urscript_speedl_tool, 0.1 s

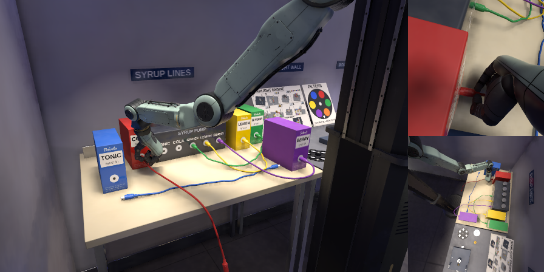R -265 470 998, -50 86 12, 86 47 21, 0, tips 19 44 129, 25 64 131, 8 54 75, -14 52 67. Base. Camera 1364, 0 33 94, 100 1 0

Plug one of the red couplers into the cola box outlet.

speedl(in_tool([0.000, 0.000, 0.000, 0.00, 0.00, 0.00]), a=5)
rq_move(255)
set_thumb([0.000, 0.000, 0.000])
set_index([0.000, 0.000, 0.000])
set_middle([0.000, 0.000, 0.000])
set_ring([0.000, 0.000, 0.000])
set_base([0.000, 0.000, 0.00])
